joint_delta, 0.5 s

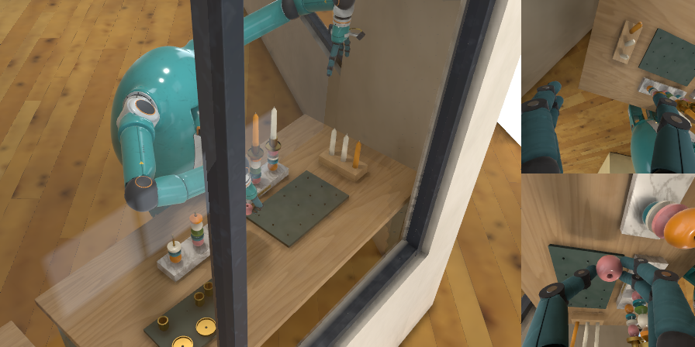R joints 72 74 -69 125 89 -67 -110, 369 -177 124, 2 26 -97, -100 7 0, 29, tips 0 -23 146, 12 24 147, -12 22 146. L joints 94 81 -52 89 -76 115 -56, 445 367 394, 0 0 -100, 0 -100 0, 126, tips 0 75 145, 12 -74 147, -12 -74 147. Torso joints 480. Base. Camera 963 -1331 1432, -32 67 -67, 90 44 1

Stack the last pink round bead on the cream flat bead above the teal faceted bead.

R480649521489608512359486t500509497i500491497m500495499 L495496497498498498498500 T502 B500500500
